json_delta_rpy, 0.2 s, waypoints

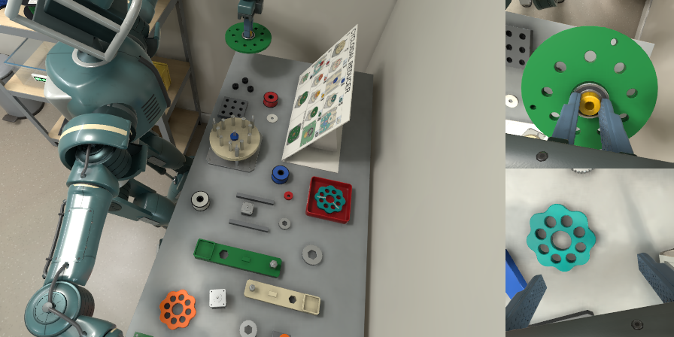R 280 -694 63, 0 0 -100, 92 -39 0, 110. L 416 332 205, 0 0 -100, 33 94 -1, 23. Base. Camera 330 -622 883, 7 50 -86, 100 -8 3

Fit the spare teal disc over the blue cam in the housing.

{"right": {"position": {"x": -3.6, "y": 6.1, "z": -0.4}, "rotation": {"roll": 0.0, "pitch": 0.0, "yaw": -8.7}}, "left": {"position": {"x": -0.3, "y": -0.1, "z": 0.6}, "grip": 0.13}, "base": {"forward": -0.1, "left": -0.1, "turn_left": 0.0}}
